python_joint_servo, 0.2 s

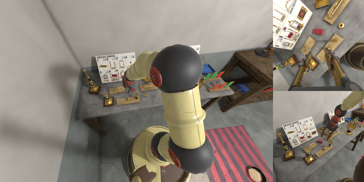R joints 6 -10 42 109 2 17 -118, 547 -48 208, 38 -3 -92, -87 -34 -35, 50. Torso joints 255. Camera 38 155 916, 50 -30 -81, -50 -86 0
arm.servo_j([0.101, -0.180, 0.727, 1.894, 0.042, 0.305, -2.054])
arm.gripper.move(0.050)
torso.move(0.255)

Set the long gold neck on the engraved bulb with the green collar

arm.servo_j([0.188, -0.081, 0.664, 1.814, -0.005, 0.559, -2.132])
